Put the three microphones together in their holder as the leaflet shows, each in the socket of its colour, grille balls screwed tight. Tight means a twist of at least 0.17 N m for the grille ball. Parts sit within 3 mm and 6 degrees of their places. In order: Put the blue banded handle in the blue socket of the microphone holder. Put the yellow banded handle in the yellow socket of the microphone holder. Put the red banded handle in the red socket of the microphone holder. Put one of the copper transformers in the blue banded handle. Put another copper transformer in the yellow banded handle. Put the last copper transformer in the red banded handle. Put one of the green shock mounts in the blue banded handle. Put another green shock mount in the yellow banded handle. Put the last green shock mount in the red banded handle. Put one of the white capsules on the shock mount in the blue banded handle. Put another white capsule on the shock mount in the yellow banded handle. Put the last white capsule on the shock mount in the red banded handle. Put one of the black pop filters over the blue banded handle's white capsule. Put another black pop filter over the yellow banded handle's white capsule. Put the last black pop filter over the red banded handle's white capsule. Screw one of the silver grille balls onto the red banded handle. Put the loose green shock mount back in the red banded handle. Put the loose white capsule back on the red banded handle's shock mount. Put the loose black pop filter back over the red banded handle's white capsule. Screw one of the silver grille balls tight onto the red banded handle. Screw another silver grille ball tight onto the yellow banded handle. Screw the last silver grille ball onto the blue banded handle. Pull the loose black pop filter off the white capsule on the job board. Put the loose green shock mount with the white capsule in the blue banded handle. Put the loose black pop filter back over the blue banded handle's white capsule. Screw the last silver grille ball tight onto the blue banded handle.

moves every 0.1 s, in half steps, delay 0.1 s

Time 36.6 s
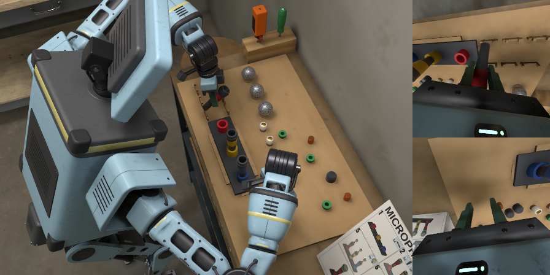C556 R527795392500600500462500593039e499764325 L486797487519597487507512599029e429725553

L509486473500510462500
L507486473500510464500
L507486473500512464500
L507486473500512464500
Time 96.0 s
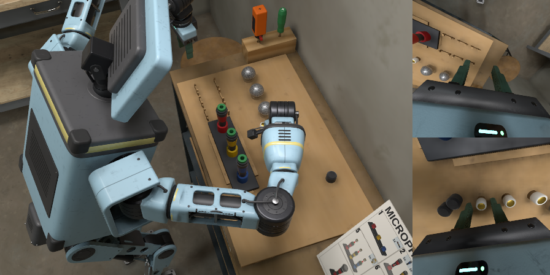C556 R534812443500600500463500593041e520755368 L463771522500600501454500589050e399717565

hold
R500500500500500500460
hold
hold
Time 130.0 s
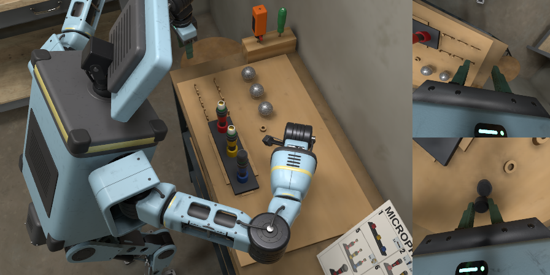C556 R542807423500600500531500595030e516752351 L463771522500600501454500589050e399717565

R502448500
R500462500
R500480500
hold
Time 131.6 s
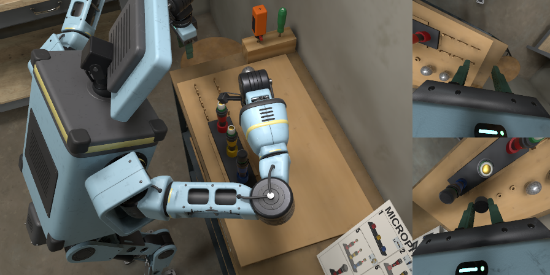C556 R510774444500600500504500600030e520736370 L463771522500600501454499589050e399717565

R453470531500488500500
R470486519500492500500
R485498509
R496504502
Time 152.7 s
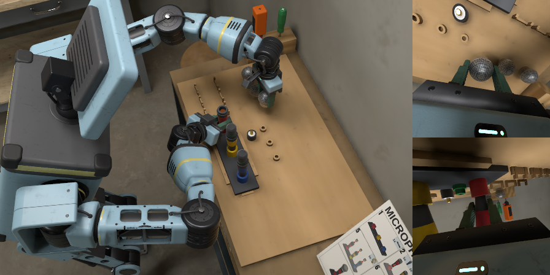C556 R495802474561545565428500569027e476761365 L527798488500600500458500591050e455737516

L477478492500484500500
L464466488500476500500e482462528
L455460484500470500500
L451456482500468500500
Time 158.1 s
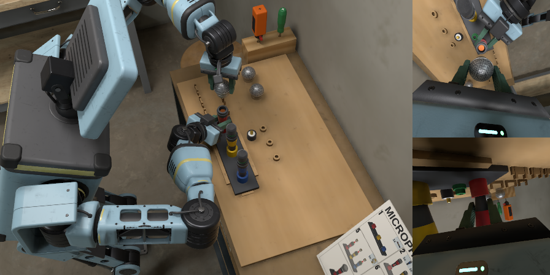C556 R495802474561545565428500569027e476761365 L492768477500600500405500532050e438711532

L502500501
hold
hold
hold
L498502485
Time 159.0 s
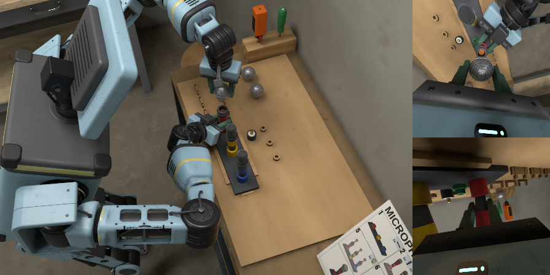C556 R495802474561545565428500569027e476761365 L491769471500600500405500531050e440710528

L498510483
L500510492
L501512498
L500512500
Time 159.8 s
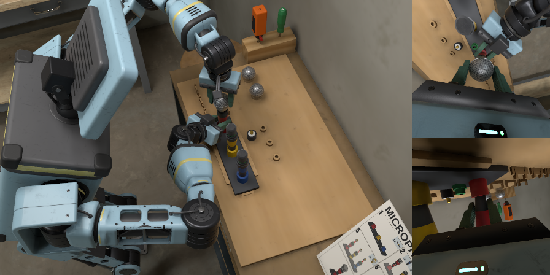C556 R495802474561545565428500569027e476761365 L491776468500600500405500531050e442713527

L502530501
L500526500
L500520500
L500512500
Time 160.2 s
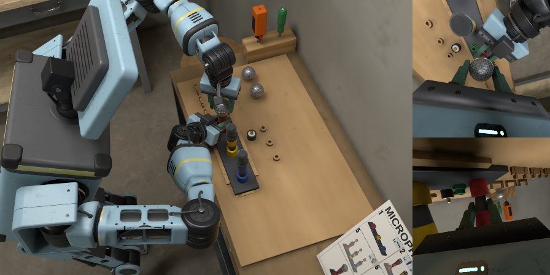C556 R495802474561545565428500569027e476762365 L491781468500600500405500531050e443715528

hold
hold
L502498501
L502484501
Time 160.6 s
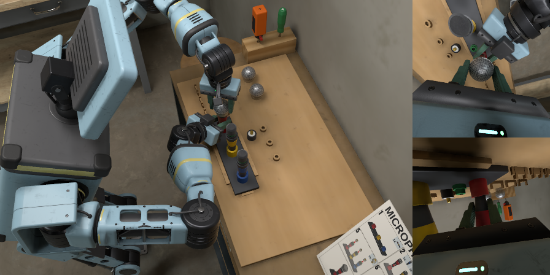C556 R495802474562545565428500569027e476762365 L491781468500600500405500531050e443715527

L502470501e492482498
L500464500e493480496
L501466498e492484498
L502468501e495488496
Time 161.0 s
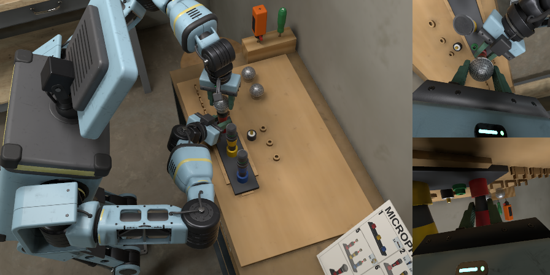C556 R495802474561545565428500569027e476761365 L491775468500600500405500531050e441712527

L503470511e491490504
L504476524e489492511
L503482534
L505486535
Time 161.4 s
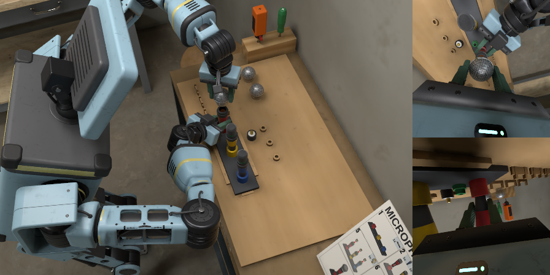C556 R495802474561545565428500569027e476761365 L491769472500600500405500531050e439710529

L505492526
L504494518
L502496509
hold
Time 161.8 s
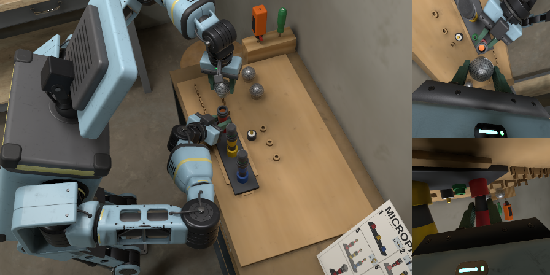C556 R495802474561545565428500569027e476761365 L492767477500600500405500531050e437711532

hold
R502502499498502499523
hold
R499500502500500500500
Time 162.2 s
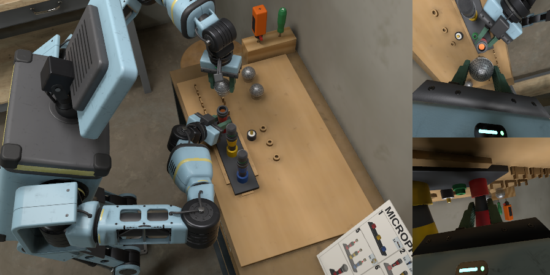C556 R495802473562546564428500570042e476761365 L492767477500600500405500531050e437711532

R498498501
R496498499
R484498483
R468496466
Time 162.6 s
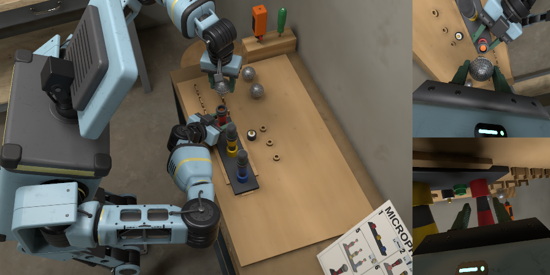C556 R494802473562546564428500570050e476761364 L492767477500600500405500531050e437711532

R455494451 L500500500
R451490445499502502500e500494461
R461482446495508511500e502478471
R476474450492516521500e503466480
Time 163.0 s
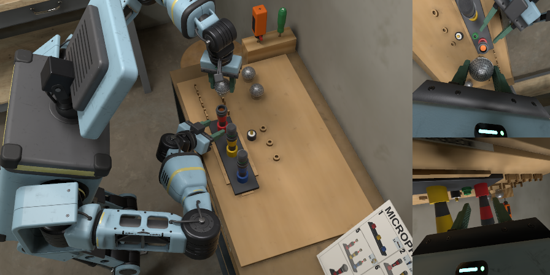C556 R485800462562547563429499570050e476760356 L492767477500600500405500531050e437711532

R491468458489520526500
R501468467488522530500
R503466472488522530500
R504466470488522530500
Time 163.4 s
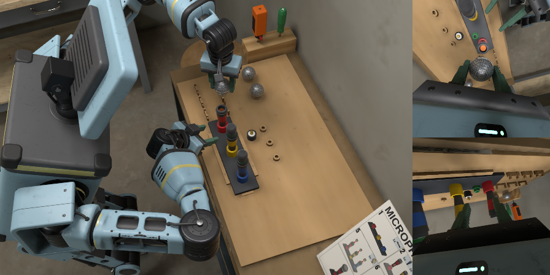C556 R483794454559563550441492580050e476752355 L492767477500600500405500531050e437711532

R502466469488522530500
R502466471488522530500
R504466470488522530500e498460499
R504466470488522528500
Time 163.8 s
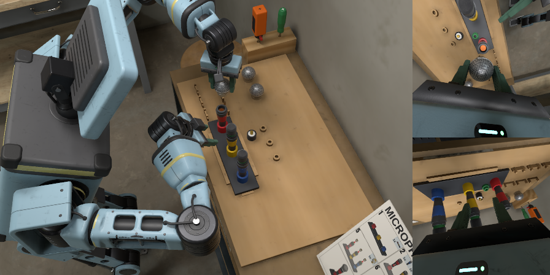C556 R483786447550580535457487590050e476744354 L492767477500600500405500531050e437711532

R505466468488522528500
R505466466486522529500
R507466467486522529500
R507466467488522530500
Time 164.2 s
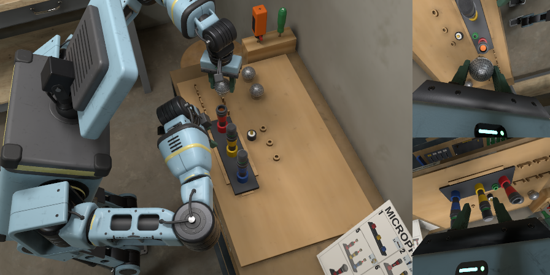C556 R484778440535591520475488596050e476738354 L492767477500600500405500531050e437711532

R508466465488522528500
R508468465488522528500
R509466465488522530500
R509466465488522528500e495468496
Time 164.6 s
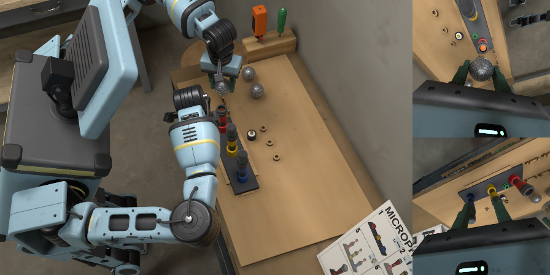C556 R485771432516598508494493600050e475735354 L492767477500600500405500531050e437711532

R508472469490518522500e491460495 Le500500500
R506478477491514516500e494476498
R503488488495506509500e498490501
R501498498499502504500
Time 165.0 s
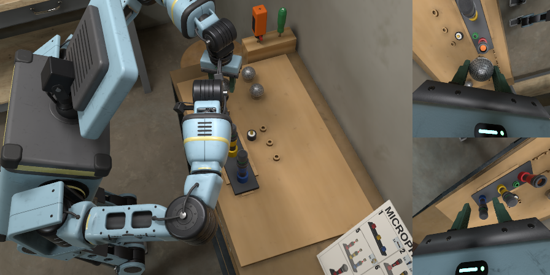C556 R486765426501600500506500600050e474729353 L492767477500600500405500531050e437711532

hold
hold
B502500505
B508500518
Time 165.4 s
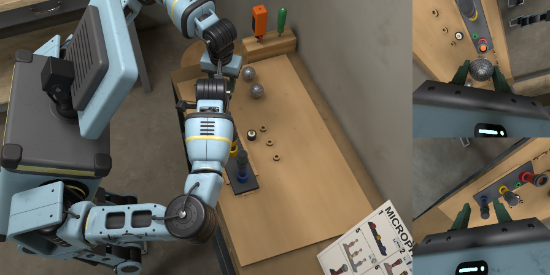C556 R486765426500600500507500600050e475729354 L492767477500600500405500531050e437711532

B515500536
B520501551
B524501559
B524501559
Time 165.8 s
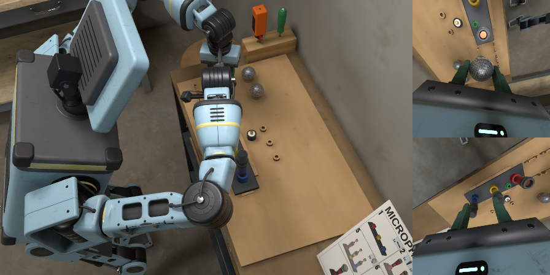C556 R492765442500600500495500600050e491729370 L492767493500600500402500519050e429711542

B521501552
B516501539
B508500520
hold
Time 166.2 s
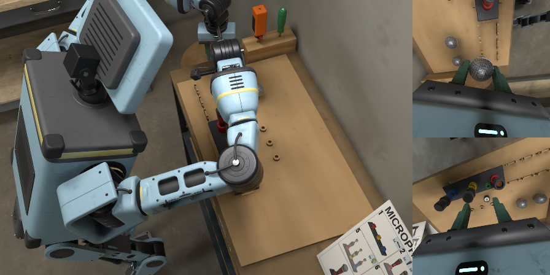C556 R497765461500600500480500598050e504729387 L489768511500600500400500505050e422711550

hold
hold
hold
hold
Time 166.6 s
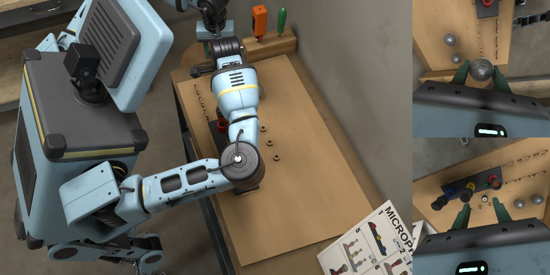C556 R496765460500600500480500598050e503729386 L488767511500600500400500505050e422711549

hold
hold
hold
Re493472496
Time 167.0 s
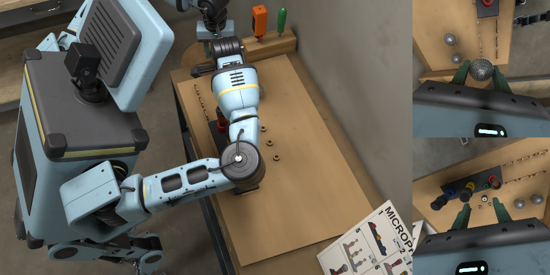C556 R496765460500600500480500598050e503729386 L489767511500600500400500505050e422711549

Re486448492
Re484446488
R501500498e482448492
Re478444494
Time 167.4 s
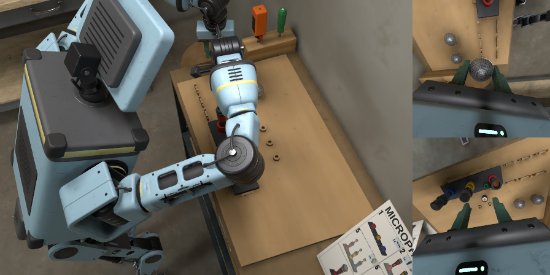C556 R496765461500600500480500598050e500718384 L489767511500600500400500505050e422711549

Re476446498
Re473448498
R501500498e471448502
Re476460502
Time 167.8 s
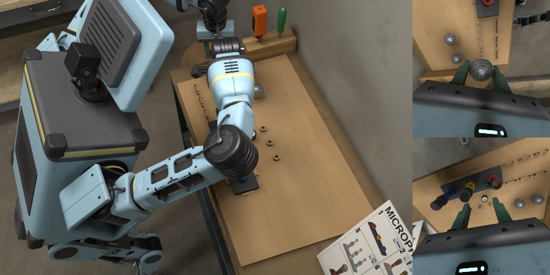C556 R496765461500600500480500598050e494706384 L489768511500600500400500505050e422711549

hold
hold
hold
hold
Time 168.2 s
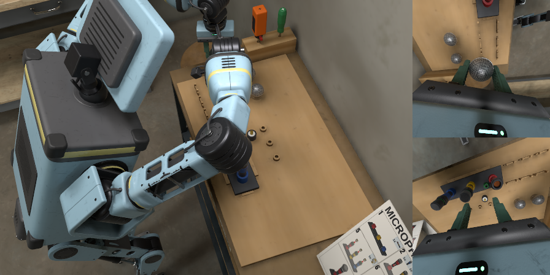C556 R496765461500600500480500598050e493704384 L489767511500600500400500505050e422711549

hold
R507506500500504507475 L504510500500508500500
R515516502500508516500 L511522502500518500500
R524524502498510527500 L515532502500526500500
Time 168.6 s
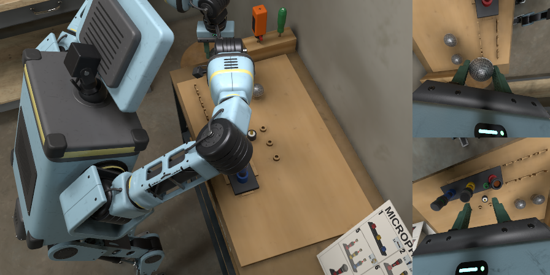C556 R498766461494600501483498599033e494707384 L490770511500600500401500512050e423712550

R527528505498512531500 L519538504500532500500
R529530506499514534500 L519542504500536500500
R527530505499514534500 L519542504500536500500
R527530504500514532500e516546516 L519542504500536500500
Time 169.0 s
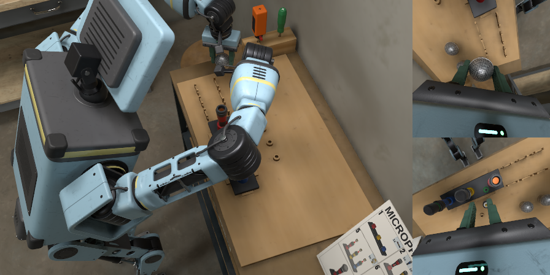C556 R504773462469595501494496600025e500718387 L494778512500600500407500537050e427718550

R525532505500514532500 L519542504500536500500
R518536506500514532500 L519542504500536500500
R512540507501514531500 L520542505501536498500e516524496
R506542506499512530500 L519542504501536498500e515520495
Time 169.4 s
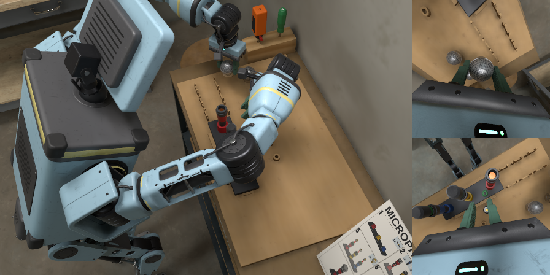C556 R509780463447585506505496600025e503729391 L498788513500600500421500561050e430724549

R499548506498512527500 L519544504500534500500
R489558507499512525500 L517554503500532500500
R480564507499510525500 L515562502500528500500
R476564505500508523500 L508568502500518500500
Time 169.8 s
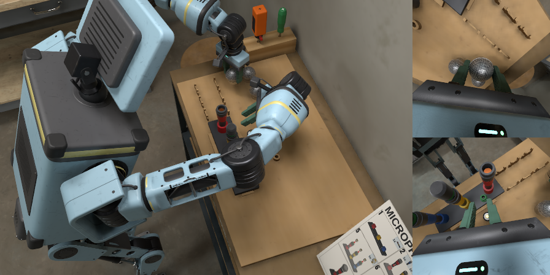C556 R507792464432572511514499599025e504742394 L502799513500600500438500578050e434731548

R476558505501508519500 L503570502500508500500
R482538503500506512500 L502558501
R490520501500504507500 L501540498
L498520499501500498500
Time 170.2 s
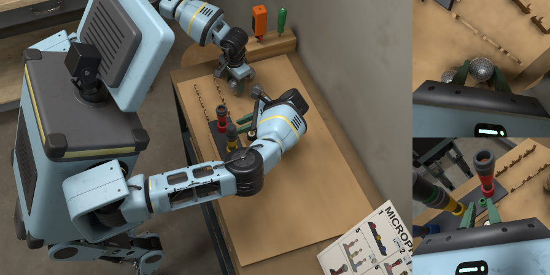C556 R503801465425565514518500598025e505750393 L502812514500600500440500580050e436738548

R500504500 L500506500501500498516
hold
hold
hold
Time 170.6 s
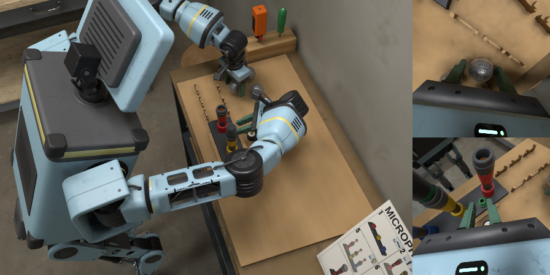C556 R503802465425564514519500598025e505751394 L502813514500600500441500580066e436738548

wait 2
R488512500499502502500e502522489
R477524503500504504500e502536485
R479528504501504503500e501528487
R482522503 Le502492497
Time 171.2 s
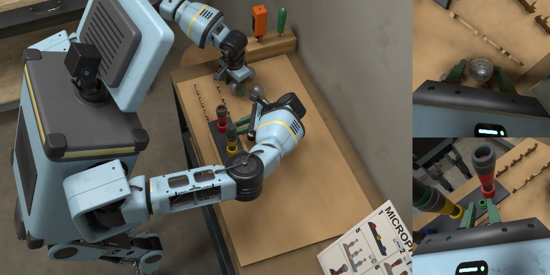C556 R500805465424563515520501598025e505756391 L502813514500600500440500580066e436738548

R482520503
R484518504
R490512501
hold
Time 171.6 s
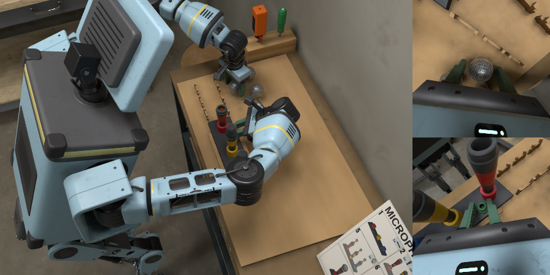C556 R497809466424563516521500598026e505758391 L502813514500600500440500580066e436737547

hold
R500502500500500500475
hold
R500502500
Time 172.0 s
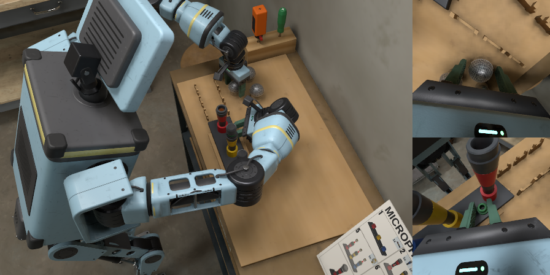C556 R497809466424563516521500598019e505758391 L502813514500600500440500580066e436737548

hold
R500498500
R505488499
R513476498
R518462497
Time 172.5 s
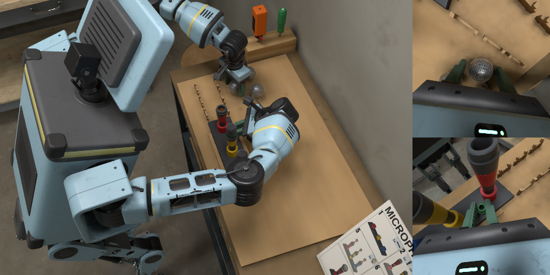C556 R497808466424563516521500598018e505756391 L502813514500600500440500580066e436737548

R523454497
R525452496
R524458495
R516468496
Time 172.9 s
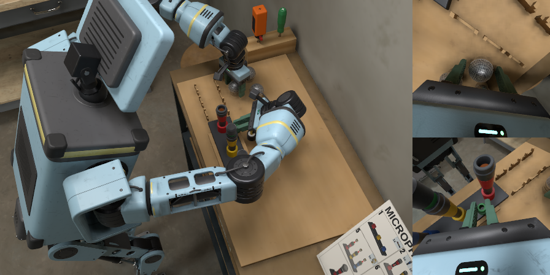C556 R502798465424563516521500598018e505752391 L502813514500600500440500580066e436737548

R508482498
R504492500
hold
hold
